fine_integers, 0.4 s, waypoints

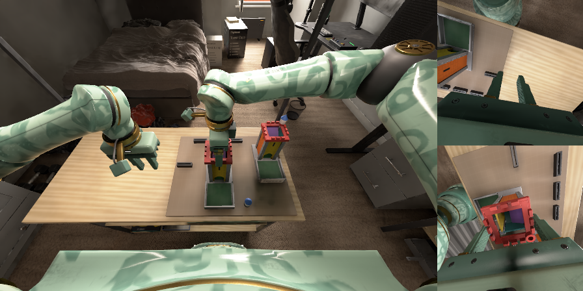R 405 -1 199, -1 0 -100, 100 0 -1, 87. L 346 208 208, 0 0 -100, -5 100 0, 30. Base. Head 0 53. Camera 133 0 586, 60 0 -80, 0 -100 0
40489,-83,19892,-22161,-22178,110,8653,34551,20825,20787,-862,31377,-51,3042,0,0,0,-9,9244

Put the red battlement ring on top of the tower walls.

40681,-92,19198,-22177,-22266,66,7671,34544,20809,20788,-865,31381,-59,3042,8,-4,-1,11,9240
